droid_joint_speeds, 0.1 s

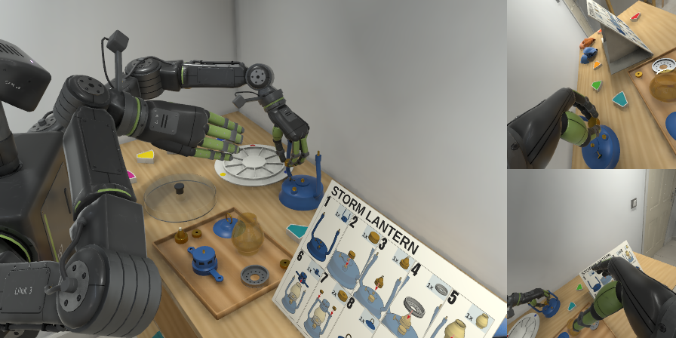R joints 118 34 -61 126 -104 93 -43, 378 -6 452, 34 73 -60, 91 -41 2, 96, tips 15 -12 123, 21 106 124, 4 106 125, -13 107 122, -28 104 102. L joints 103 60 -103 73 119 -60 -38, 567 354 163, 0 -1 -100, -71 70 0, 15, tips 16 -31 124, 23 -58 124, 5 -63 125, -10 -43 56, -22 -41 51. Torso joints 356. Base. Camera 414 -817 870, 5 85 -53, 100 -7 -2

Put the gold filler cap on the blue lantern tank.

[0.00, 0.00, 0.00, 0.00, 0.00, 0.00, 0.00, 0.00, 0.000, 0.000, 0.000, 0.000, 0.000, 0.000, 0.000, 0.000, 0.000, 0.000, 0.000, 0.000, 0.000, 0.000, 0.000, -0.26, -0.22, 0.14, -0.69, 0.22, -0.22, -0.66, 1.00, 0.000, 0.000, 0.000, 0.000, 0.000, 0.000, 0.000, 0.000, 0.000, 0.000, 0.000, 0.000, 0.000, 0.000, 0.000, 0.000, 0.000, 0.000, 0.00]
